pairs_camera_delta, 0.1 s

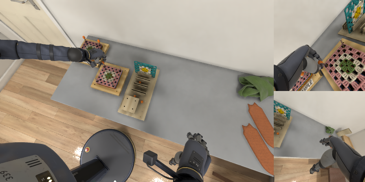R 158 203 436, 5 35 93, 67 -71 23, 96, tips 15 -12 123, 21 106 124, 4 106 125, -13 107 122, -28 104 102. L -227 -193 826, 7 32 94, -59 78 -22, 2, tips 15 -35 124, 16 -59 125, 7 -45 63, -10 -42 56, -22 -41 51. Base. Camera 794, -5 -35 -93

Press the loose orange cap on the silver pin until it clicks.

R: position x=+0 y=+0 z=+0 | L: position x=-1 y=-1 z=-2 rotation rx=+0.0 ry=+0.0 rz=+0.1 grip=-2 index index_x=+0 index_y=+0 index_z=+0 middle middle_x=+0 middle_y=+1 middle_z=+1 ring ring_x=+0 ring_y=+0 ring_z=+1 little little_x=+0 little_y=+1 little_z=+1 | base forward=+0 left=+0 turn_left=+0.0
